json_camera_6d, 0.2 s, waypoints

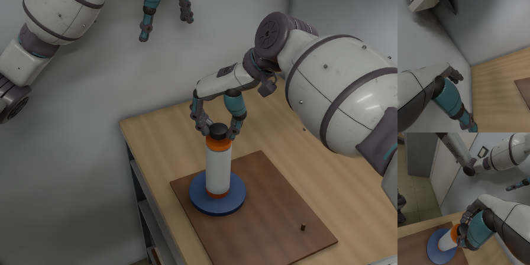R 40 -8 832, 2 75 66, -91 -26 31, 34, tips 21 28 153, 30 82 155, 5 82 155. L -80 -266 956, 2 75 66, -71 47 -52, 119, tips 21 13 152, 30 -130 154, 6 -130 154. Camera 767, -2 -75 -66
{"right": {"position": [0.040, -0.008, 0.832], "rotation": [-0.405, 0.608, -0.683, -0.914, -0.255, 0.315], "gripper": 0.034, "thumb": [0.021, 0.028, 0.153], "index": [0.030, 0.082, 0.155], "middle": [0.005, 0.082, 0.155]}, "left": {"position": [-0.080, -0.266, 0.956], "rotation": [0.705, 0.456, -0.543, -0.709, 0.473, -0.523], "gripper": 0.119, "thumb": [0.021, 0.013, 0.152], "index": [0.030, -0.130, 0.154], "middle": [0.006, -0.130, 0.154]}}

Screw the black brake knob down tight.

{"right": {"position": [0.040, -0.008, 0.831], "rotation": [-0.558, 0.555, -0.617, -0.830, -0.357, 0.429], "gripper": 0.016, "thumb": [0.024, 0.060, 0.143], "index": [0.029, 0.070, 0.150], "middle": [0.006, 0.078, 0.151]}, "left": {"position": [-0.080, -0.267, 0.956], "rotation": [0.705, 0.456, -0.543, -0.709, 0.473, -0.523], "gripper": 0.119, "thumb": [0.021, 0.013, 0.152], "index": [0.030, -0.130, 0.154], "middle": [0.006, -0.130, 0.154]}}
